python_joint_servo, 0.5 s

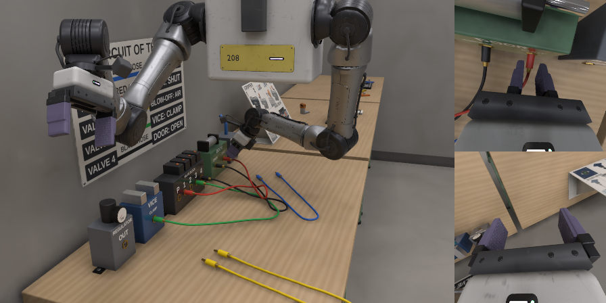R joints 48 7 -19 94 25 -107 120, 636 -133 392, 44 20 -87, 90 -9 43, 94. L joints -18 0 -113 91 -31 -66 25, -217 -193 77, 1 -57 -82, -100 -1 -1, 24. Torso joints 557. Base. Camera 1179 352 585, -88 -36 -32, -37 93 -2
right.servo_j([0.840, 0.127, -0.332, 1.642, 0.444, -1.871, 2.097])
right.gripper.move(0.094)
left.servo_j([-0.318, 0.000, -1.978, 1.589, -0.544, -1.155, 0.430])
left.gripper.move(0.024)
torso.move(0.557)
base.move(0.000, 0.000, 0.000)

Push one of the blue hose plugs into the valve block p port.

right.servo_j([0.840, 0.127, -0.332, 1.643, 0.445, -1.872, 2.097])
left.servo_j([-0.162, 0.104, -2.036, 1.875, -0.292, -1.250, 0.153])
